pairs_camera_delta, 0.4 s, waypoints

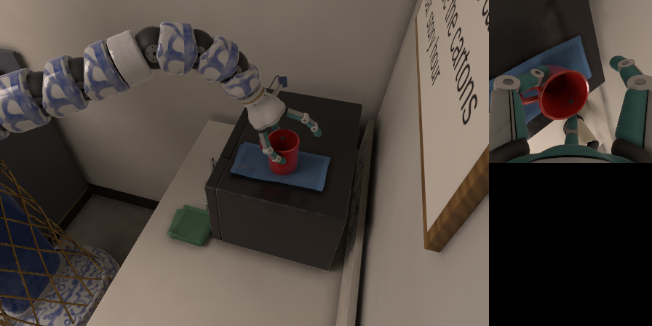R 109 -50 842, 56 61 56, 31 48 -82, 94, tips 0 -43 146, 63 36 147, -40 29 150. Camera 946, -1 -68 -73

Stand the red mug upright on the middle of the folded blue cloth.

position x=-1 y=+3 z=+3 rotation rx=+0.0 ry=+0.0 rz=+0.1 grip=-15 thumb thumb_x=+0 thumb_y=+1 thumb_z=-2 index index_x=+0 index_y=+0 index_z=+0 middle middle_x=+3 middle_y=-9 middle_z=-3
